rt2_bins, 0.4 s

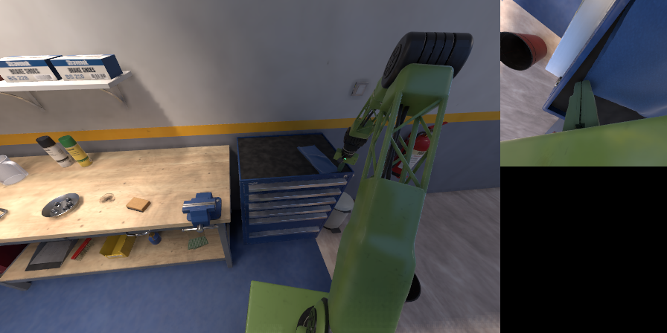R 823 -224 956, 0 0 -100, 41 91 0, 0. Base. Head 8 42. Camera 23 206 1652, 74 10 -67, 14 -99 0

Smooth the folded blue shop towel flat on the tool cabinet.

0 128 128 134 128 128 128 255 128 128 128 128 128
